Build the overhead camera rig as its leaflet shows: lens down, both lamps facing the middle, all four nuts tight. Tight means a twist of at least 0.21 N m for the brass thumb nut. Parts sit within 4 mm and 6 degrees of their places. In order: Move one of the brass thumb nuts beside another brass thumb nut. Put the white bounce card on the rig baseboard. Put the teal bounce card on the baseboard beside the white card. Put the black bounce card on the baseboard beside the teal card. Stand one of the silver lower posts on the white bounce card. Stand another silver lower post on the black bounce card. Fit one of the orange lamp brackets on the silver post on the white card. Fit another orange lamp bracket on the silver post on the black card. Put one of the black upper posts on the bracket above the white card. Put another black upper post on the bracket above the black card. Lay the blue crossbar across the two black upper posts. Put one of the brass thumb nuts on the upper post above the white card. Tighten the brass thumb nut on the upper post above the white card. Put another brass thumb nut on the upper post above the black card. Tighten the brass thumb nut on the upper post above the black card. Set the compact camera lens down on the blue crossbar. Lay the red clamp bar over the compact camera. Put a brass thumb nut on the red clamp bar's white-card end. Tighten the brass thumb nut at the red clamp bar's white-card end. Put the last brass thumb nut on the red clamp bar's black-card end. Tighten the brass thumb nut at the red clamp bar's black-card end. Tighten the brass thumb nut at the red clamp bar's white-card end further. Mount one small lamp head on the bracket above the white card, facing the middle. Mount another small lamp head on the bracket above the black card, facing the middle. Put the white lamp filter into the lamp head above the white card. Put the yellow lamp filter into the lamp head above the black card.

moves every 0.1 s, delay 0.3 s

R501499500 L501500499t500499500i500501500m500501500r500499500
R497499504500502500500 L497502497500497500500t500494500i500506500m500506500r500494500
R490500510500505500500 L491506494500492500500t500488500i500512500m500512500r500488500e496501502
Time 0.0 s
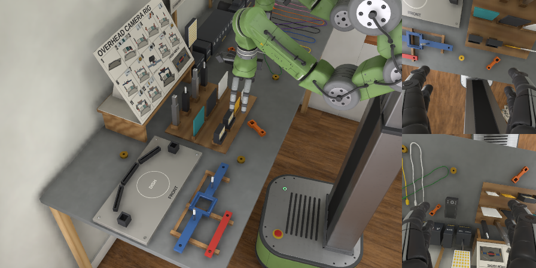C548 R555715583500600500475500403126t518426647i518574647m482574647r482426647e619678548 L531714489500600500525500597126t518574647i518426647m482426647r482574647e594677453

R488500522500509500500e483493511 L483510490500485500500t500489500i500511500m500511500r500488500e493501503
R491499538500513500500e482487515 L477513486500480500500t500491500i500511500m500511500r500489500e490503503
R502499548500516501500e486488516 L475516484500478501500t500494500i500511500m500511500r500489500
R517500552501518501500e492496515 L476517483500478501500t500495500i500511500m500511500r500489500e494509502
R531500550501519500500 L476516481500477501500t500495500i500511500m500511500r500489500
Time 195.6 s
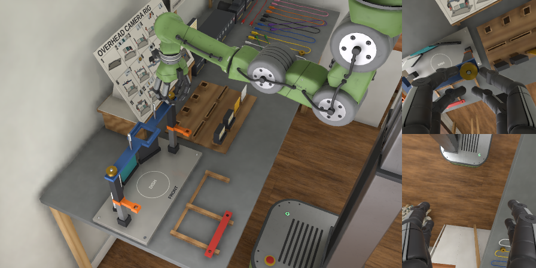C548 R638737547500600500403500526126t518426647i518574647m482574647r482426647e608683477 L476715484501600500570499571041t519528647i518471647m482481645r482519644e542655443

L500499509500439500500
L499499510500439500500
L498499509500439500500
L496499508500439500500
L494499505500440500500
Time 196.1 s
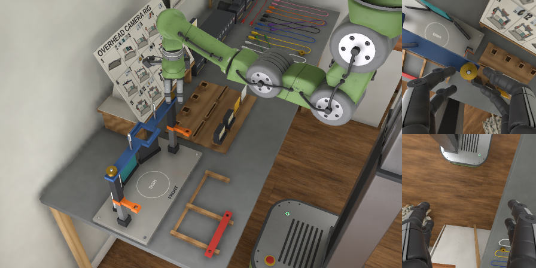C548 R638737547500600500403500526126t518426647i518574647m482574647r482426647e608682477 L477714488500600501489499599044t519530647i518470646m482470646r482529647e541659445

L493499504500440500500e492500505
L492500502500439500500
L491500500500439500500
L491499497500439501500
L492498496500439501500
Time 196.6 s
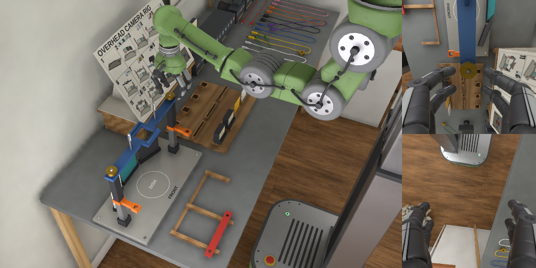C548 R638737547500600500403500526126t518426647i518574647m482574647r482426647e608682477 L474714492500600500403500525044t519530647i518470646m482470647r482530647e536662448

L493499494500440500500
L494499492500440500500
L496500491500439500500
L498500490500439500500
L500499490500439500500
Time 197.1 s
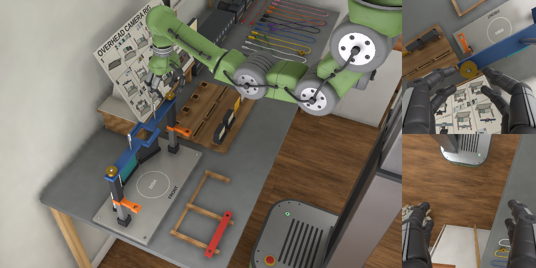C548 R638737547500600500403500526126t518426647i518574647m482574647r482426647e608682477 L470714491500600500433500425044t519530647i518470646m482470647r482530647e533665449

L502499490500439500500
L504500490500440500500
L506500491500440500500
L508499492500439500500
L510499494500439500500
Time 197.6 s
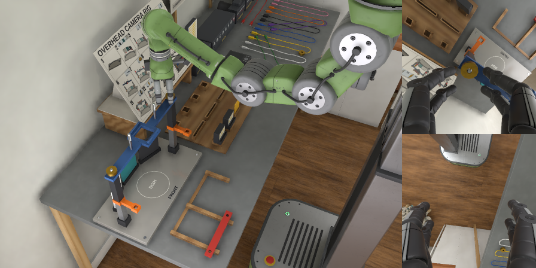C548 R638737547500600500403500526126t518426647i518574647m482574647r482426647e608682477 L469714486500600500537500407044t519530647i518470646m482470647r482530647e533670446

L510500496500441500500
L509500498500451500500
L507499500500463500500
L504499501500479499500
L502500500
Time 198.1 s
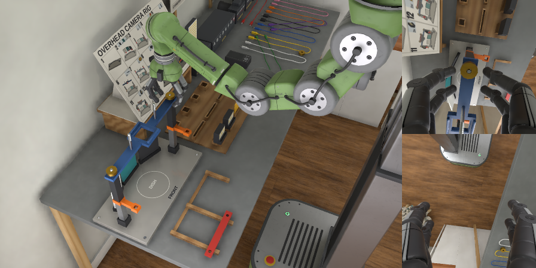C548 R638737547500600500403500526126t518426647i518574647m482574647r482426647e608682477 L472714483500600500598500479044t519530647i518470646m482470647r482530647e536675445

L501500499500499500500
hold
hold
hold
hold
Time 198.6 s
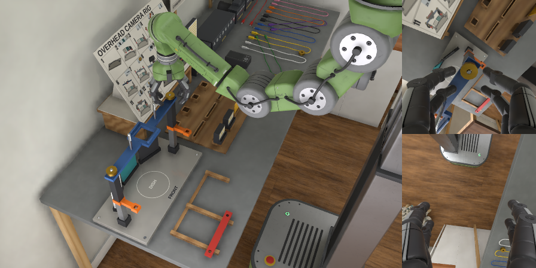C548 R638737547500600500403500526126t518426647i518574647m482574647r482426647e608682477 L474714483501600500599499514044t519530647i518470646m482470647r482530647e536676445

hold
L502499500
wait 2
L501499499
hold
L501499499500498500500
L501500500500493500500
L502501500500489500500t500494500i500505500m500505500r500495500
L503501500500489500500t500488500i500511500m500511500r500489500
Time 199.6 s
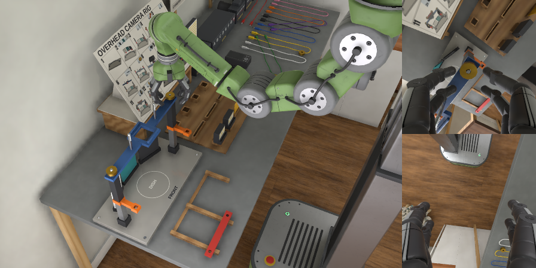C548 R638737547500600500403500526126t518426647i518574647m482574647r482426647e608682477 L474714483500600500599500514044t519530647i518470646m482470647r482530647e537677445

L502500499500492500500t500488500i500511500m500512500r500488500
L501499499500496500500t500487500i500511500m500512500r500488500
L501499499t500498500i500501500m500503500r500497500
Lt500494496i500509496m500505497r500495497
Lt500490494i500518492m500511494r500489494
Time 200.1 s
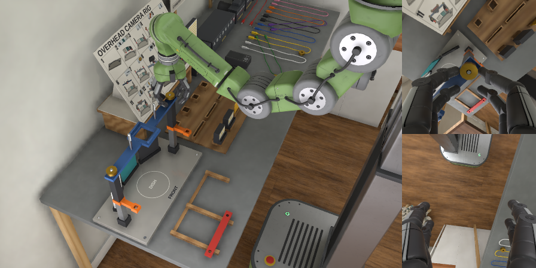C548 R638737547500600500403500526126t518426647i518574647m482574647r482426647e608682477 L474715483501600500596499529027t519521647i518478647m482479647r482521647e537677445

Lt500486494i500522492m500515493r500485493
L500499500500507500500i500520493m500511496
L498498499500520500500t500485495i500520493r500494498e499493500
L495498499500536500500
L493498500500550500500
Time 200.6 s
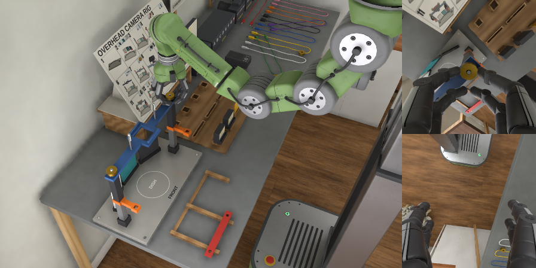C548 R638737547500600500403500526126t518426647i518574647m482574647r482426647e608682477 L474715483501600500596499529025t519520646i518479646m482494641r482506641e537677445

L492498502501558501500
L492499504501560500500
L494499505500561500500
L495499507500561500500
L497499508501561500500
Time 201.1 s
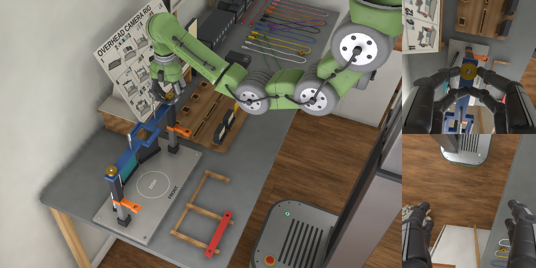C548 R638737547500600500403500526126t518426647i518574647m482574647r482426647e608682477 L471715484500600500588499452024t519519647i518479646m482494642r482506642e534672445

L499499509501561500500
L501498509501561501500
L503498509500562501500
L505498508500561500500
L507498507500561500500e503489502
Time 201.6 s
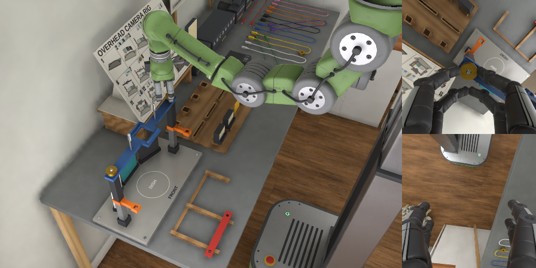C548 R638737547500600500403500526126t518426647i518574647m482574647r482426647e608682477 L469715488500600499497500400024t519519647i518479646m482494642r482506642e533668448

L509498506500561500500
L510499504500561500500
L510499502500561500500
L510499500500561500500
L510499498500561500500
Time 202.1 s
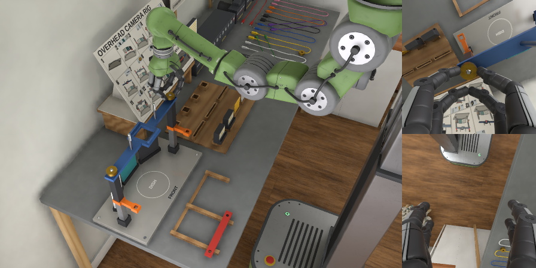C548 R638737547500600500403500526126t518426647i518574647m482574647r482426647e608682477 L471715491500600500414499449023t519519647i518479646m482494642r482506642e534664449

L510499496500561500500
L509499494500561500500
L507500492500562500500
L506500490500562500500
L504499489500561500500
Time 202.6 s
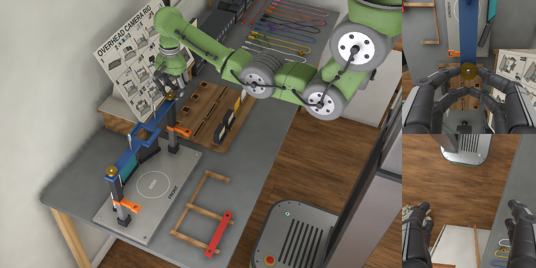C548 R638737547500600500403500526126t518426647i518574647m482574647r482426647e608682477 L476715491500600501422499562023t519519647i518479646m482494642r482506642e539661447

L501499489500561500500
L498500490499561500500e500487496
L497500491499556500500t500493498i500510497m500503499r500497499
L497499493500545500500t500501500i500501500m500501500r500499500
L498499495500529500500i500499500m500499500r500501500
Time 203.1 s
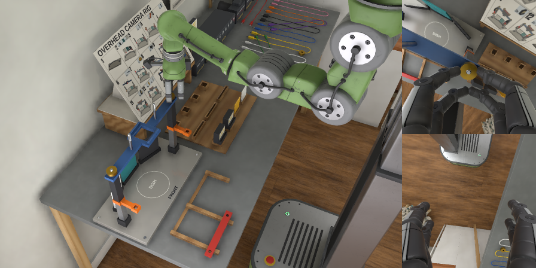C548 R638737547500600500403500526126t518426647i518574647m482574647r482426647e608682477 L477715486500600501521499598023t519519647i518480646m482494642r482506642e542657443

L499500497500514500500t500501500i500498500m500498500r500502500
Lt500501500i500497500m500498500r500502500
Lt500502500i500497500m500497500r500503500
L502499501500492500500t500509499i500492500m500486502r500514502
L504498502500479500500t500510499i500492500m500482503r500518503
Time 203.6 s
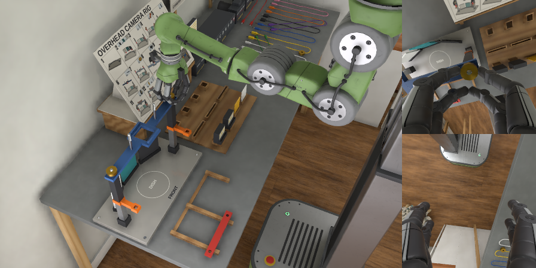C548 R638737547500600500403500526126t518426647i518574647m482574647r482426647e608682477 L476715484501600500571499570027t519521647i518478646m482492642r482508642e541655443

L505497504500464500500t500506500i500495500m500484503r500516503
L505497506500451500500i500499500m500490502r500510502
L503497509500443500500r500505501
L501499510500440500500m500497501r500503501
L500500509500439500500
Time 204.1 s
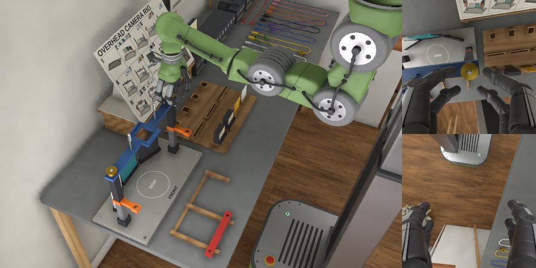C548 R638737547500600500403500526126t518426647i518574647m482574647r482426647e608682477 L477715485501600500541499591045t519531646i518470646m482474645r482526645e542657443

L498499508500439500500
L495499507500439500500
L493499506500439500500
L492499504500439501500
L492499502500439501500
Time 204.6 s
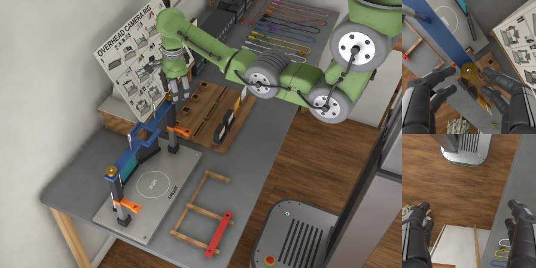C548 R638737547500600500403500526126t518426647i518574647m482574647r482426647e608682477 L477714490500600501438500579044t519530647i518470646m482470647r482529647e539661447

L492499500500439500500
L492499498500439500500e492501502
L492499496500440500500
L494499494500440500500
L495499493500440500500
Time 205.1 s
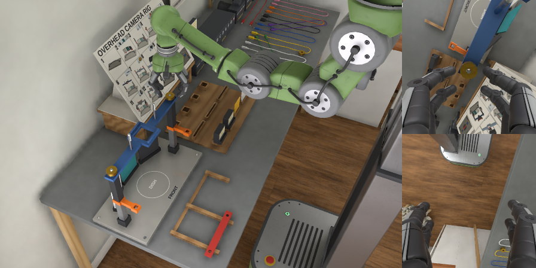C548 R638737547500600500403500526126t518426647i518574647m482574647r482426647e608682477 L473714492500600500400500491044t519530647i518470646m482470647r482529647e535664449

L496499492500439501500
L498499491500439500500
L501499490500439500500
L502499490500439500500
L504500490500439500500
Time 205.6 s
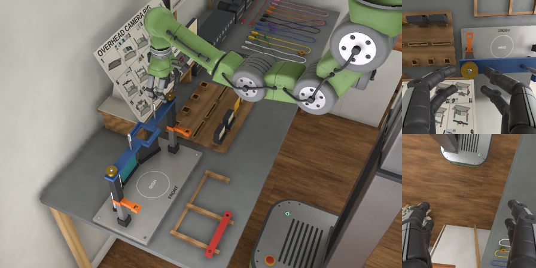C548 R638737547500600500403500526126t518426647i518574647m482574647r482426647e608682477 L469714489500600500462499407044t519530647i518470646m482470647r482529647e533666448

L506500491500440500500
L507500493500440500500
L508500495500439500500
L510500496500439500500
L510499498500445500500
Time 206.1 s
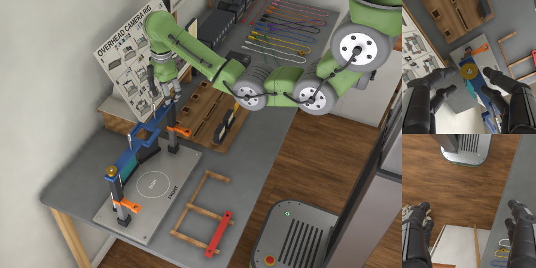C548 R638737547500600500403500526126t518426647i518574647m482574647r482426647e608682477 L470714484500600500573500432044t519530647i518470646m482470647r482529647e534673445

L508499499500456500500
L506499500500471499500
L503500500500487499500
L501500499500497500500
L501499499
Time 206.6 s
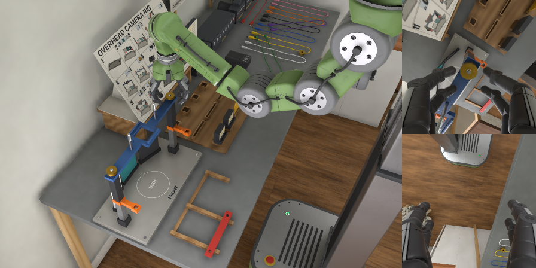C548 R638737547500600500403500526126t518426647i518574647m482574647r482426647e608682477 L474714483500600500599500514044t519530647i518470646m482470647r482529647e537676445

hold
hold
L500501499500505500500
L499501499500510500500t500497500i500502500m500503500r500497500
L499501499500512500500t500491500i500508500m500508500r500492500
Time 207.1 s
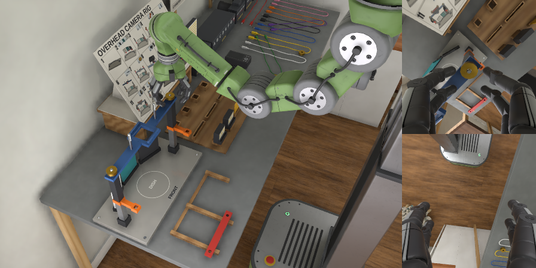C548 R638737547500600500403500526126t518426647i518574647m482574647r482426647e608682477 L474714483500600500597500526044t519530647i518470646m482470647r482529647e537677445

L499500499500511500500t500488500i500512500m500512500r500488500
L500500499500507500500t500488500i500512500m500512500r500488500
Lt500488500i500512500m500512500r500488500
Lt500497499i500504499m500503499r500497499
Lt500493496i500512495m500507496r500493496
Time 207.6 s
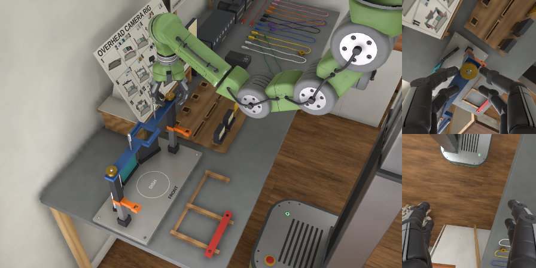C548 R638737547500600500403500526126t518426647i518574647m482574647r482426647e608682477 L473715483501600500600499510026t519520647i518478647m482479647r482521647e536676445

Lt500488494i500520491m500512493r500488493
L500500499500502500500t500486493i500521491m500513493r500487493
L499499500500513500500t500484494i500522492m500511496r500489496
L497499500500526500500m500508498r500493498
L495499501500541500500
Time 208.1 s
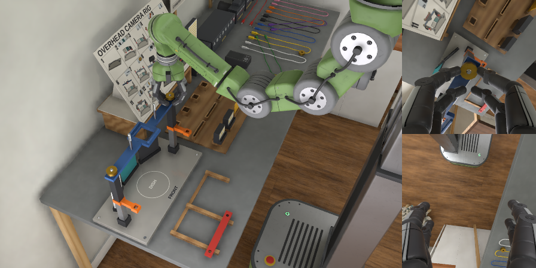C548 R638737547500600500403500526126t518426647i518574647m482574647r482426647e608682477 L473715483501600500600499508023t519519647i518480647m482493642r482507642e536676445

L493499503500553500500m500507497r500493497
L493499505500558500500e495487503
L494499506501558500500
L496499507501559500500
L497499508501559501500
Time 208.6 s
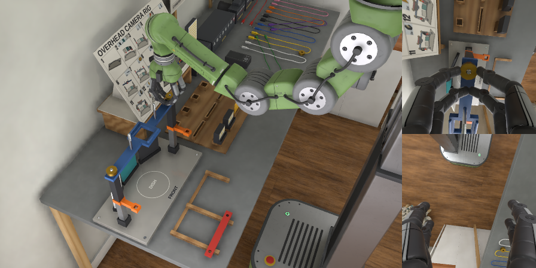C548 R638737547500600500403500526126t518426647i518574647m482574647r482426647e608682477 L471715484501600499584499445022t519518647i518480647m482494643r482506643e534672446

L499499509500559501500
L502499509500559500500
L504499509500559500500
L505499508500559500500
L507499507500558500500
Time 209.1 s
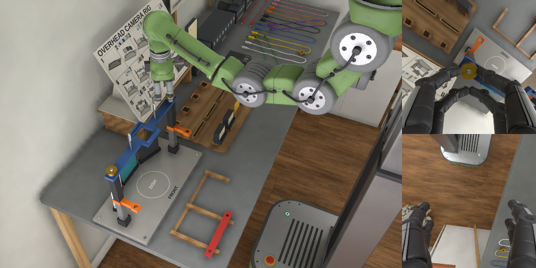C548 R638737547500600500403500526126t518426647i518574647m482574647r482426647e608682477 L469715488500600499493499400022t519518647i518480647m482494643r482506643e533667448

L508499505501558500500
L509499503501559500500
L510500502500559500500
L511500500500559500500e508492498
L510500497500559500500
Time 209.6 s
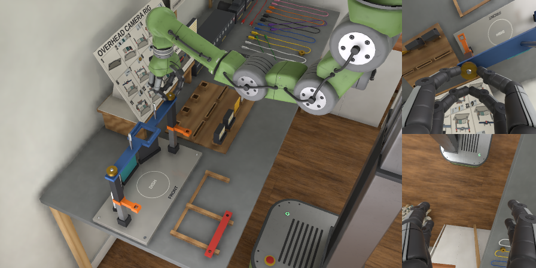C548 R638737547500600500403500526126t518426647i518574647m482574647r482426647e608682477 L471715491500600500415500448022t519518647i518480647m482494643r482506643e534665449

L509499495500559500500
L508499494500559500500
L507499493500558500500
L505499491500558500500
L504499490500559500500
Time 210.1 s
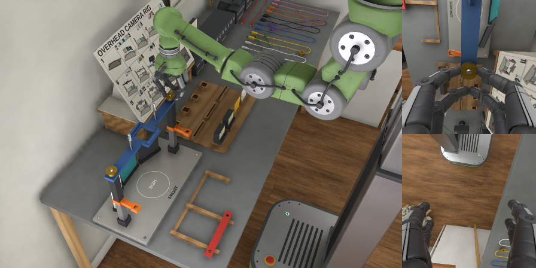C548 R638737547500600500403500526126t518426647i518574647m482574647r482426647e608682477 L476715491500600500413500550022t519518647i518480647m482494643r482506643e538662447

L502499490500559500500
L500499490500559500500
L498499490500557500500t499488496i500517494m500505497r500494497
L498499492500549500500t500496499i500506498m500502499r500498499
L498499494500537500500t500501500i500499500m500499500r500501500
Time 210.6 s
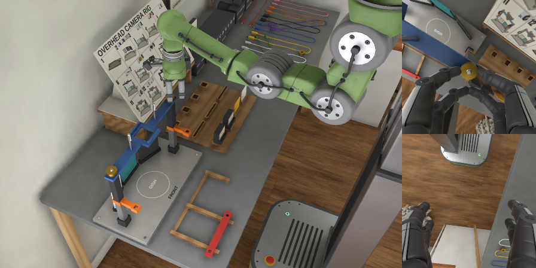C548 R638737547500600500403500526126t518426647i518574647m482574647r482426647e608682477 L478715487500600500501500600022t519518647i518480647m482494643r482506643e542659444

L499499497500520500500i500499500m500499500
L500499499500507500500t500501500i500498500m500498500r500502500
Lt500502500i500498500m500498500r500502500
L501499500500498500500t500505499i500495499m500492501r500508501
L503499501500486500500t500510500i500490500m500482503r500517503
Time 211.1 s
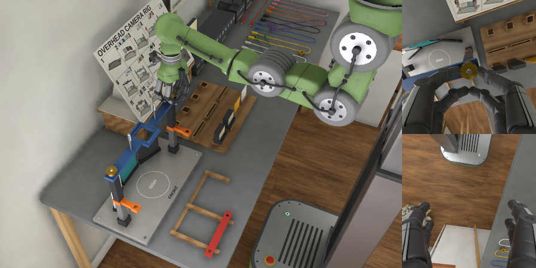C548 R638737547500600500403500526126t518426647i518574647m482574647r482426647e608682477 L476715484501600500569499572026t519520647i518479647m482493643r482508643e542656442

L504498503500472500500t500507500i500493500m500482503r500518503
L504498505500457500500m500486502
L504498507500446500500r500507501
L503499508500441500500r500504501e498505505
L501499509500439500500m500498501
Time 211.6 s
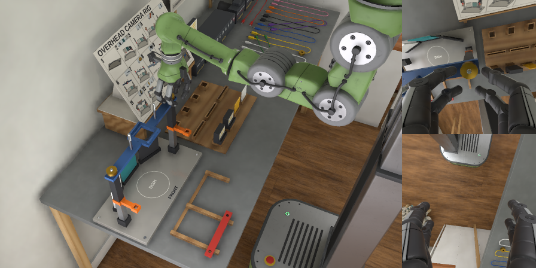C548 R638737547500600500403500526126t518426647i518574647m482574647r482426647e608682477 L477715485501600500548499588044t519529647i518470647m482476646r482524646e542657443

L498499508500439500500
L496499507500439500500
L495500507500439500500
L494500505500440500500
L493500503500439500500
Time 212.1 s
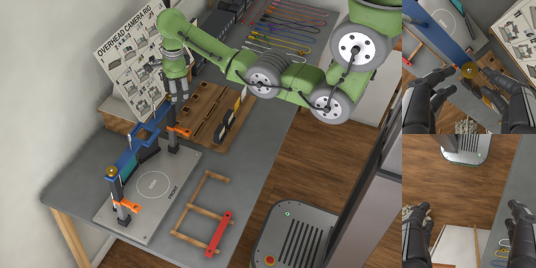C548 R638737547500600500403500526126t518426647i518574647m482574647r482426647e608682477 L477715489500600501446500584044t519530647i518470647m482470647r482530647e540661446

L492500501500439500500
L491499500500439500500
L491499497500440501500
L493499495500440501500
L495499493500439500500
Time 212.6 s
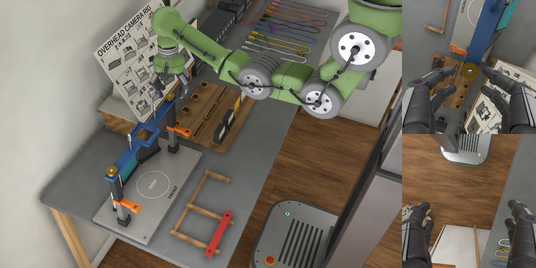C548 R638737547500600500403500526126t518426647i518574647m482574647r482426647e608682477 L474715491500600500400500501044t519530647i518470647m482470647r482530647e536664448

L495499492500439500500
L497499491500439500500
L499499490500439500500
L501499490500440500500
L503499491500440500500
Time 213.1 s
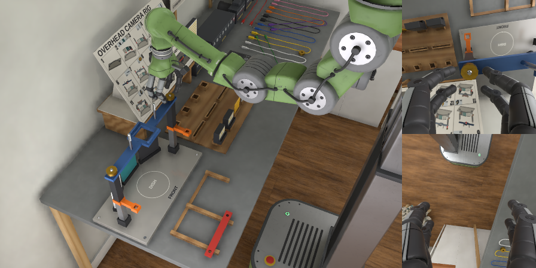C548 R638737547500600500403500526126t518426647i518574647m482574647r482426647e608682477 L470715489500600500453500412044t519530647i518470647m482470647r482530647e533667448

L504499492500442500500
L505500493500450500500
L505500495500463500500
L504500497500479500500
hold
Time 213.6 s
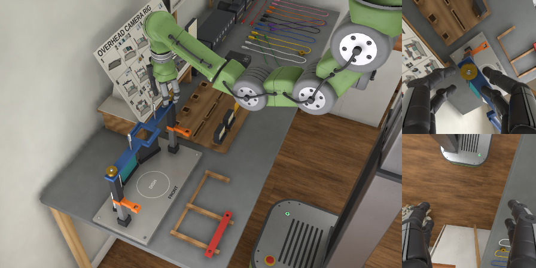C548 R638737547500600500403500526126t518426647i518574647m482574647r482426647e608682477 L470715485500600500557500418044t519530647i518470647m482470647r482530647e534672446

hold
hold
L500501500t499493500i500506500m500506500r500494500
L500502500t499488500i500512500m500512500r500489500
Lt500487500i500513500m500513500r500488500
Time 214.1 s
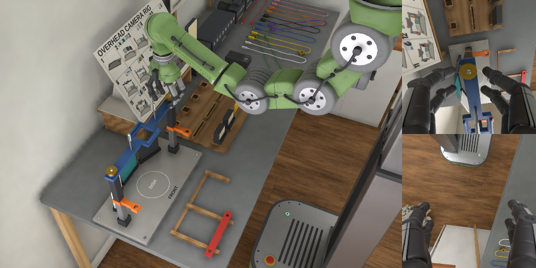C548 R638737547500600500403500526126t518426647i518574647m482574647r482426647e608682477 L471715483500600500582500442044t519530647i518470647m482470647r482530647e535674445

Lt500487500i500513500m500513500r500487500
Lt500495498i500506498m500505498r500495498
Lt500488494i500519492m500514493r500486493
Lt500480489i500531484m500523487r500477487
L500499500500501500500t500477488i500533483m500523487r500477487
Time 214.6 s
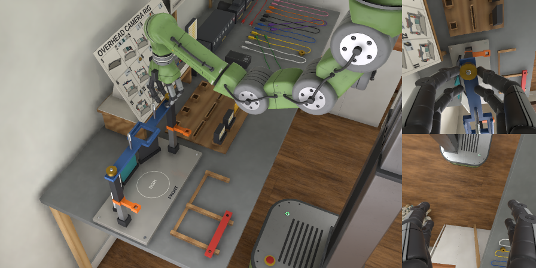C548 R638737547500600500403500526126t518426647i518574647m482574647r482426647e608682477 L470715484500600500581500442024t518518648i518478648m482485647r482515647e534674445

L500498500500507500500t500475489i500534483m500518491r500482491
L499498501500514500500e499493501
L499498502500522500500
L498498503500528500500
L498499503500531500500
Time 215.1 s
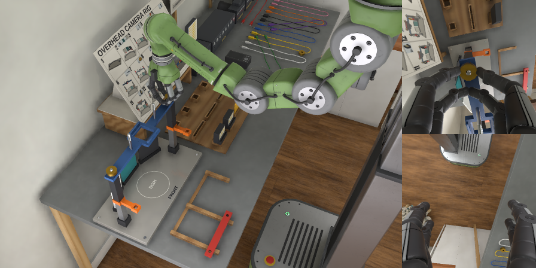C548 R638737547500600500403500526126t518426647i518574647m482574647r482426647e608682477 L470716484500600499575499434022t518517647i518480647m482495642r482505641e534673445

L498498504501531500500
L499498504501531500500
L500498504500531500500
L500498505500531500500
L501499505500531500500
